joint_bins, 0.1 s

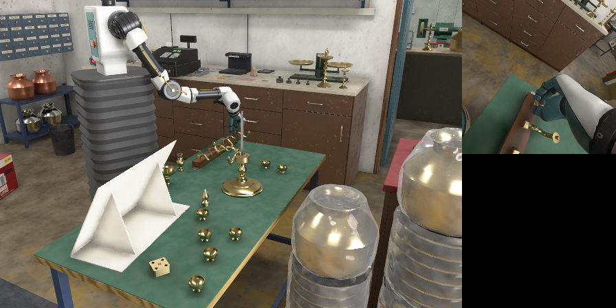R joints 22 11 64 37 -64 -39, 512 -245 67, -14 10 -99, 86 50 -7, 8, tips 15 34 125, 23 58 123, 3 56 126, -9 38 59, -21 38 54. Torso joints 461. Base. Camera -568 -1946 740, 50 79 -37, 84 -53 -1

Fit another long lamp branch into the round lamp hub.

127 129 136 127 123 132 0 128 128 128 128 128 128 128 128 128 128 128 128 128 128 128 128 128 128 128
